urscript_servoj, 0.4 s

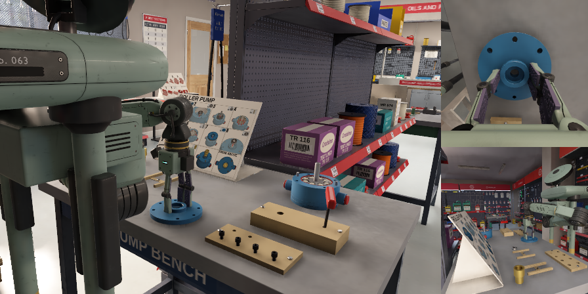R joints -87 99 59 147 -121 -98 23, 455 43 32, 0 0 -100, 100 4 0, 53. Torso joints 595. Base. Camera -161 -561 399, 78 58 -24, 61 -79 3
servoj([-1.5136, 1.7297, 1.0360, 2.5583, -2.1127, -1.7136, 0.4016])
rq_move(143)
set_torso([0.595])
set_base([0.000, 0.000, 0.0000])

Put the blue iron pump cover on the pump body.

servoj([-1.5047, 1.7489, 0.9844, 2.5258, -2.1609, -1.7385, 0.4032])
rq_move(163)
